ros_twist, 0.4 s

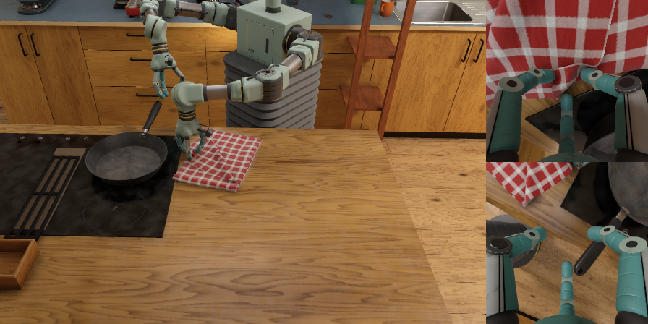R 553 -35 152, 14 40 -91, 72 -67 -18, 62, tips 0 -39 146, 34 20 147, -34 20 147. L 624 169 21, 0 0 -100, 72 70 0, 40, tips 0 30 146, 23 -14 146, -24 -14 146. Camera 1378 1223 980, -55 -57 -62, -72 69 1

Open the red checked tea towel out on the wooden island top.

right_twist: {linear: {x: 0.000, y: 0.000, z: 0.000}, angular: {x: 0.00, y: 0.00, z: 0.00}}
right_gripper: {position: 0.062}
right_thumb: {thumb_x: 0.000, thumb_y: 0.000, thumb_z: 0.000}
right_index: {index_x: 0.000, index_y: 0.000, index_z: 0.000}
right_middle: {middle_x: 0.000, middle_y: 0.000, middle_z: 0.000}
left_twist: {linear: {x: 0.001, y: 0.000, z: 0.046}, angular: {x: 0.00, y: 0.00, z: 0.00}}
left_gripper: {position: 0.044}
left_thumb: {thumb_x: 0.000, thumb_y: -0.002, thumb_z: 0.001}
left_index: {index_x: -0.005, index_y: 0.005, index_z: 0.000}
left_middle: {middle_x: 0.006, middle_y: 0.005, middle_z: 0.000}
